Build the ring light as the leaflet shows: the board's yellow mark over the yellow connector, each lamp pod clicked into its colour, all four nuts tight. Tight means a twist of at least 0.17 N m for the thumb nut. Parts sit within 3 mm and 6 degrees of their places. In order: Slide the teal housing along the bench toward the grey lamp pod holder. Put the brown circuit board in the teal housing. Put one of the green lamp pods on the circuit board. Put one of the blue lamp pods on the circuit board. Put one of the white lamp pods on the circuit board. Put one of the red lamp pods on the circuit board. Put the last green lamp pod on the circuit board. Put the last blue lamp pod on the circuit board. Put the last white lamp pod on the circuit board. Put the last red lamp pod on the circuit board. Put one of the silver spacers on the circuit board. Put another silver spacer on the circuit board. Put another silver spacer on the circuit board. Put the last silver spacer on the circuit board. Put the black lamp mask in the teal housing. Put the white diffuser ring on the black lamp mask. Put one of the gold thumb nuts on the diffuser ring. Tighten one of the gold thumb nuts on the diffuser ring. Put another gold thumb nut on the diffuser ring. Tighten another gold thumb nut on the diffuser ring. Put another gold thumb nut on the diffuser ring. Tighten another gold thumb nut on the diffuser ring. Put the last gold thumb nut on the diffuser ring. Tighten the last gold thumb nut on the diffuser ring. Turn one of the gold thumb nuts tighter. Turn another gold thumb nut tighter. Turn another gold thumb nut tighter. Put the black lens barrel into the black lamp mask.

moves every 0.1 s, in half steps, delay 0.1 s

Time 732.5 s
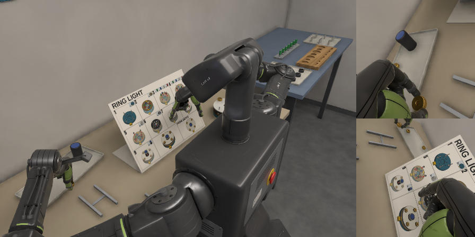C534 R506645469499600499401499485072t515488623i515605624m507544575r490540567l479539559e601617494 L409673411499600501526501403011t515472624i515438626m507456565r490459558l479459552e424637312

L580498464499518498500
L580496466499518498500
L569496469500516497500
L555498474502512499500
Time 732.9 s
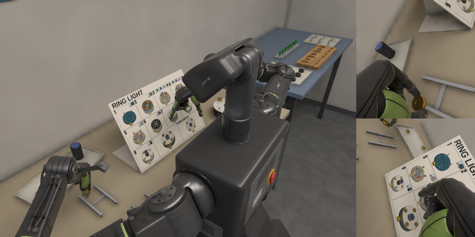C534 R506644470499600499401499485072t515488623i515605624m507544575r490540567l479539559e601617494 L427672403500600500512500401011t515472624i515438626m507456565r490459558l479459552e427635304

L537500483500508500500
L522500489t502492498r499499499
L511498495499502498500
hold
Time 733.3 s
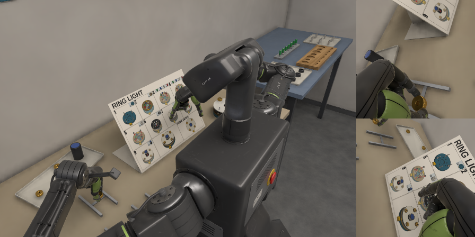C534 R506644469499600499401499485072t515488623i515605624m507544575r490540567l479539559e601617494 L435673399500600501506501400011t515472624i515438626m507456565r490458558l479459552e429634299

hold
Lt500493499
hold
hold
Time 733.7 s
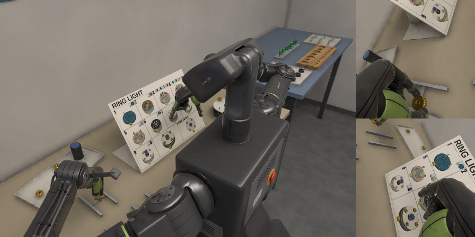C534 R506644469499600499401499485072t515488623i515605624m507544575r490540567l479539559e601617494 L436672399501600500505500400011t516472624i515437626m507456565r490458557l479459552e429634299

hold
L500500500
hold
hold
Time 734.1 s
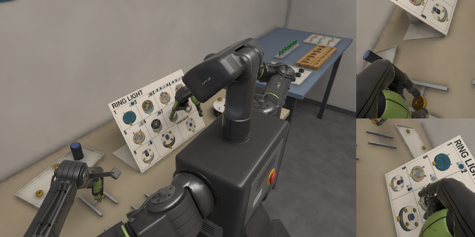C534 R506644469499600499401499485072t515488623i515605624m507544575r490540567l479539559e601617494 L436673399501600500505500400011t516472625i515438626m507456565r490458557l479459552e429634299

hold
B498497499
B493489495
B486476489
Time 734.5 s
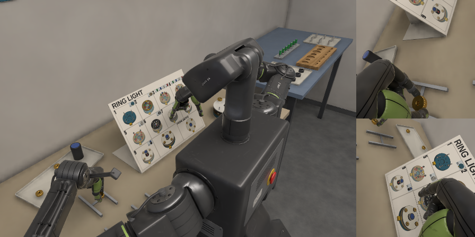C534 R508644470499600499401499486072t515488623i515605624m507544575r490540567l479539559e604617495 L437673400501600500505500400011t516472625i515438626m507456565r490458557l479459552e431634301

B478464484
B473456481
B471453479
B472454479
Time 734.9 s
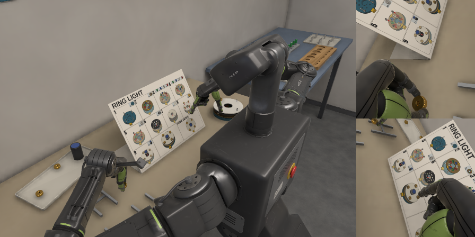C534 R531644479499600499400499491072t515488623i515605624m507544575r490540567l479539559e623617497 L457672412500600500500500400011t516472625i515438626m507456565r490458557l479459552e442634311

B475459482
B480469486
B488481491
B496492496
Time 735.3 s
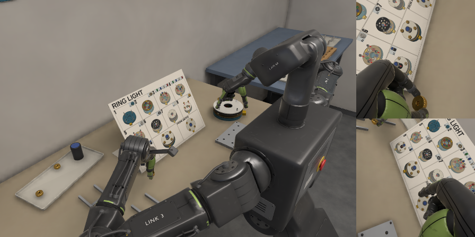C534 R555644486498600499400498496072t515488623i515605624m507544575r490540567l479539559e648617500 L477672423500600500495500400011t516472625i515438626m507456565r490458557l479459552e458634324

B501493497
B502485493
Lt499492498 B502475488
B502465484
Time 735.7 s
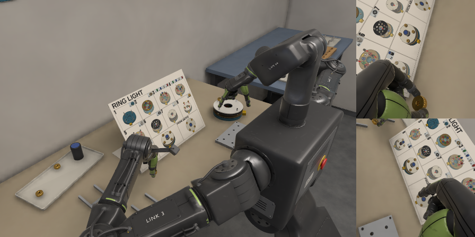C534 R557644488499600500400499497072t515488623i515605624m507544575r490540567l479539559e654617502 L479673427501600501493501400011t516472625i515438626m507456565r490458557l479459552e461634329

B502456480
B502449477
B502445475
B503442473
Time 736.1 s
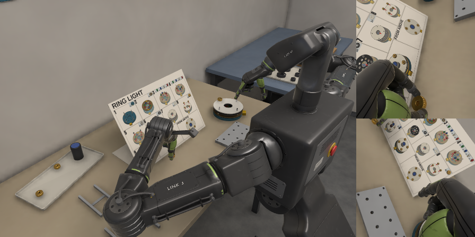C534 R579644506499600499400499504072t515488623i515605624m507544575r490540567l479539559e673617511 L496673449501600500487500401010t514472624i515438626m507456565r490458557l479459552e469634350

B503440472
B503440472
B502442473
B502445475
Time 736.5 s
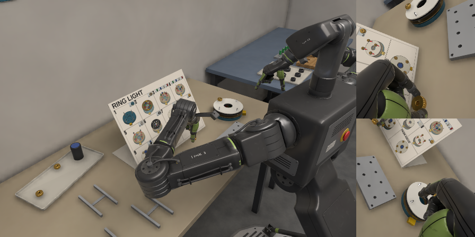C534 R606644525499600499401499512072t515488623i515605624m507544575r490540567l479539559e700617523 L519673476501600500479500402010t514472624i515438626m507456565r490458557l479459552e484634379

B502450477
B502457480
B502464483
Lt502492498i501507498 B502473488
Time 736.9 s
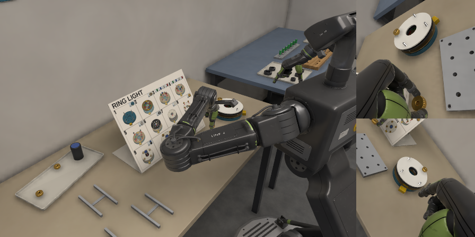C534 R629645539498600499402499519072t515488623i515605624m507544575r490540567l479539559e724617530 L539673496500600500472500404010t514472624i515438626m507456565r490458557l479459552e498634402

B501483492
B500493496
hold
hold
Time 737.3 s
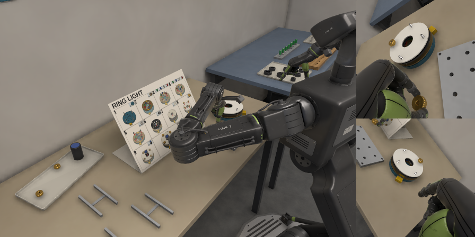C534 R636644543498600499402499521072t515488623i515605624m507544575r490540567l479539559e733617533 L545673501500600500470500405010t516472624i515437626m507456565r490458557l479459552e504634410

L501498498
hold
hold
hold
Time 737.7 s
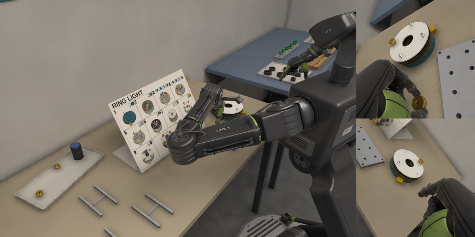C534 R636644542499600499402499521072t515488623i515605624m507544575r490540567l479539559e733617532 L545673501501600500470500405010t516472624i515437626m507456565r490458557l479459552e504634410

hold
hold
hold
hold
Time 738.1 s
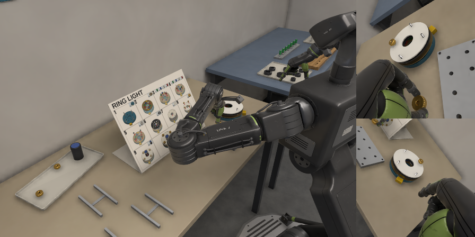C534 R636644542499600499402499521072t515488623i515605624m507544575r490540567l479539559e733617532 L545673501501600500470500405010t516472624i515437626m507456565r490458557l479459552e504634410

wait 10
Lt499493498
hold
L503496502
L509490508
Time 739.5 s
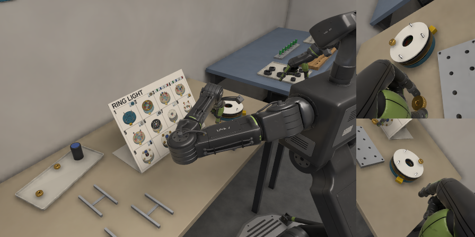C534 R636644542499600499402499521072t515488623i515605624m507544575r490540567l479539559e733617532 L545673501501600500470500405010t515472624i515437626m507456565r490458557l479459552e504634410

L516484520
L524480530t502493498
L533476541
L542474553
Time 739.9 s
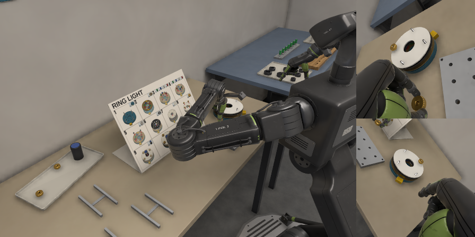C534 R636644542499600499402499521072t515488623i515605624m507544575r490540567l479539559e733617532 L548670505501600500470500405010t514472624i515437626m507456565r490458557l479459552e503636417

L547480559500496500500
L549488560500492500500
L549494560502490501500
L549500560502488501500
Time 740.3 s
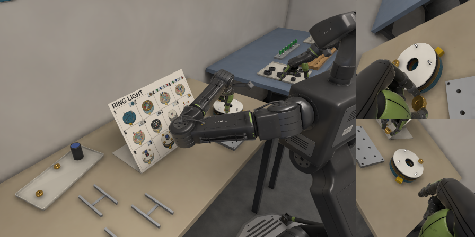C534 R636644542499600499402499521072t515488623i515605624m507544575r490540567l479539559e733617532 L558666518501600500473500404010t516472624i515437626m507456565r490458557l479459552e505638437

L547502559502488501500
L544502557502490501500
L537504546501492498500
L529506533501492498500
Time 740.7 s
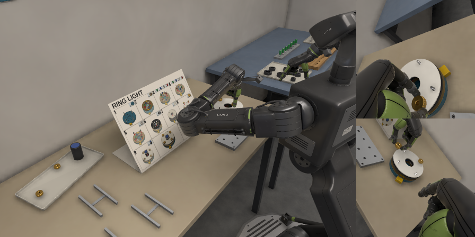C534 R636644543499600499402499521072t515488623i515605624m507544575r490540567l479539559e733617532 L569667532500600500481500402010t516472624i515437626m507456565r490458557l479459552e512640455

L517514521t500494499i501506498e514502523
L508522510t500496500i501505499m500500501r500500501
L503522502m500500502l500501501
L501520498t500495499i500504499r500501502l500501502
